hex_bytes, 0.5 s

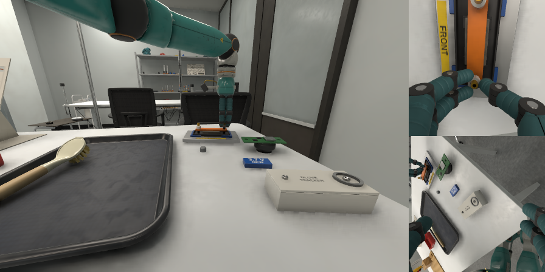R 370 -42 128, -47 77 44, 56 64 -52, 109, tips 0 -64 145, 12 63 146, -12 62 147. L 71 108 520, 0 100 0, 6 0 100, 6, tips 0 11 145, 12 -12 147, -12 -12 146. Base. Head 22 17. Camera 918, 0 29 96, 100 0 0

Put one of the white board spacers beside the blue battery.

8008008008008008002118008008008008008008008008007FF7FB77E800800800FFF80080080080080D802800800800800800800800800
